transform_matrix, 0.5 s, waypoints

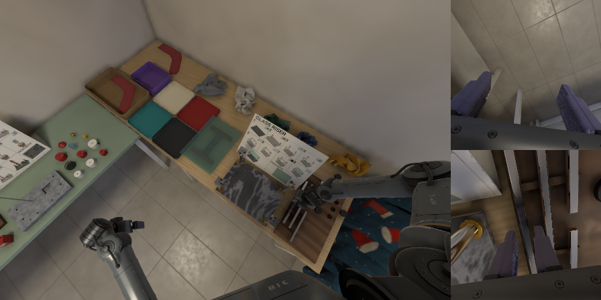R 189 -423 65, 0 0 -100, -81 -59 0, 26. L 304 395 204, 0 0 -100, 0 100 0, 94. Base. Head -17 68. Camera 215 -17 1028, 36 -11 -92, -30 -96 0
right matrix: 0.589 -0.808 -0.002 0.189 -0.808 -0.589 0.002 -0.423 -0.002 0.000 -1.000 0.065; gripper: 0.026
left matrix: -1.000 0.000 0.000 0.304 0.000 1.000 0.000 0.395 0.000 0.000 -1.000 0.204; gripper: 0.094
base: 0.000 0.000 0.000
head: -0.301 1.179

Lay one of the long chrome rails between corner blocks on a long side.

right matrix: 0.588 -0.809 -0.001 0.190 -0.809 -0.588 0.001 -0.424 -0.001 0.000 -1.000 0.038
left matrix: -1.000 0.000 0.001 0.304 0.000 1.000 0.000 0.395 -0.001 0.000 -1.000 0.204
